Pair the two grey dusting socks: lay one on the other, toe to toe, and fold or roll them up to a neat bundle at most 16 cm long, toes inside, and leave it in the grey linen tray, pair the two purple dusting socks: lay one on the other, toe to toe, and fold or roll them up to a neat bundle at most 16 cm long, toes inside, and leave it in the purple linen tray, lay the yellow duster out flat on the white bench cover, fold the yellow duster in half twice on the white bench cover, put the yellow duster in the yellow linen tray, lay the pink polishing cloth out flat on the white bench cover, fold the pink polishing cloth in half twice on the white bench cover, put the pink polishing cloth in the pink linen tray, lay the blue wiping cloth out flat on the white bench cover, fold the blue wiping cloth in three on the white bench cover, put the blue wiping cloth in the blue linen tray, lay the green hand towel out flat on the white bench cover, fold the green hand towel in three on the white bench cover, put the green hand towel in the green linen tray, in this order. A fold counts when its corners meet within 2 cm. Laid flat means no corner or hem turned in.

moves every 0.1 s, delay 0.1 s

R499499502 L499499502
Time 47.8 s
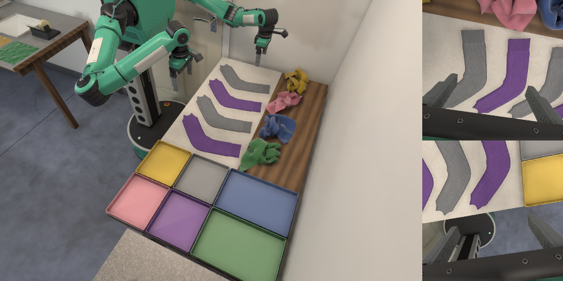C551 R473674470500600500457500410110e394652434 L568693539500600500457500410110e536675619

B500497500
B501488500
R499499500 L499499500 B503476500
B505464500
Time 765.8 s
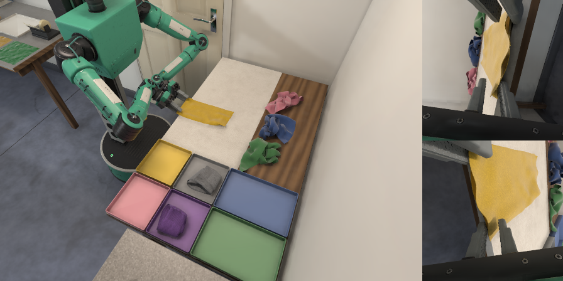C551 R460752502576561477556421474020e417694426 L470751527583517448484598507022e484717622

hold
L500500500
hold
hold
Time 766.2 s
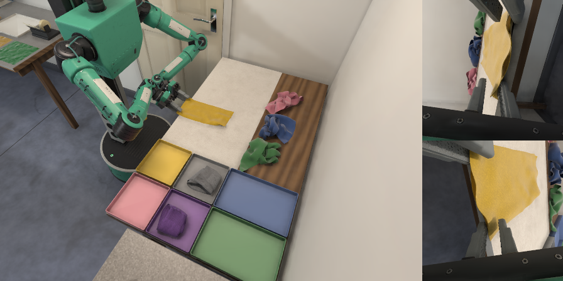C551 R460752503576561477556421474020e417694426 L471751526583517448484598507022e482718624

L497501501500500500495
L495502501500500500490
L495503501
L496502502500500500497
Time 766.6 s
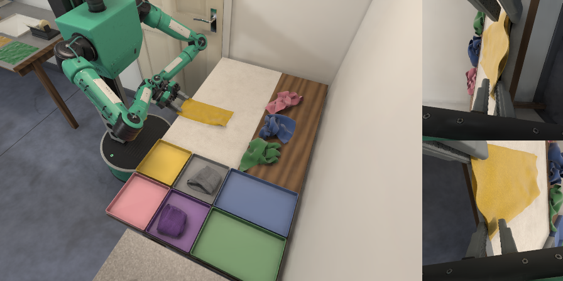C551 R460752503576561477556421474020e417694426 L470752527583517447484598507012e482719624

L498502502
L498502501
hold
hold
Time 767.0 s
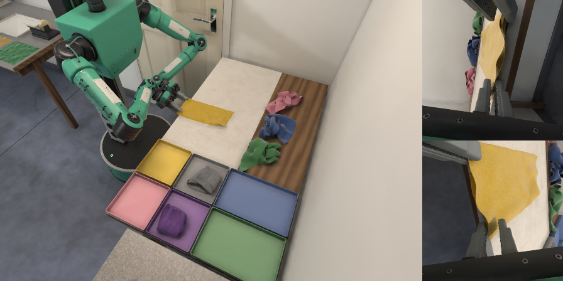C551 R460752503576561477556421474020e417694426 L469753527583518448484598507008e481720624

hold
R498500501500500500495
R498501501500500500490
R498501501
R498501501500500500497
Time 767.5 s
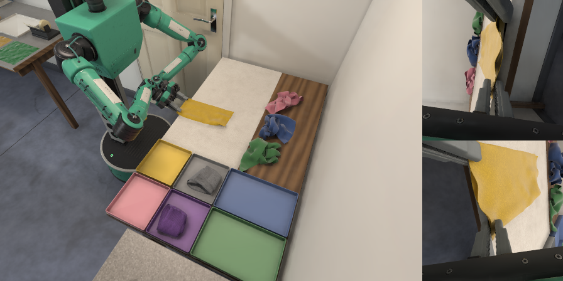C551 R460753503576561477556421474009e417695426 L469753527583518448484598507008e481720624

R497502501
R497502501500500499495 L499499500500500500495
R497501501 L500500501
L500501501
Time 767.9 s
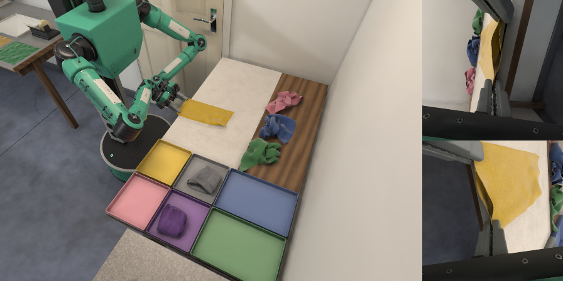C551 R459754503576561478555421474002e417696426 L469753527583518447484598507002e481720624

R498500500
R499500500 L499500500
hold
hold
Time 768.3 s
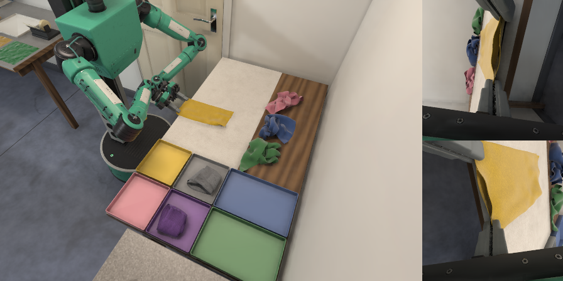C551 R459754503576561478555421474002e416696426 L469754527583518448484598507002e481720624

R500496500500500501500 L500496500501500503500
R501492499501500502500e502491497 L501492499503500506500
R501489499501500503500 L502488499505500510500
R501488500502500504500 L502487500506500512500
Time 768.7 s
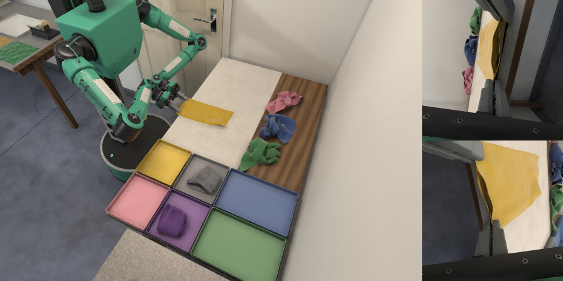C551 R459752503575562478556422474002e417694426 L469752527582522448480598509002e482719625

R502486500502500504500 L502485500507500515500
R502485499502500504500 L502483499508500516500e512482501
R502485499502500505500 L502482499508500516500e513480499
R502485499502500505500 L502483499508500516500
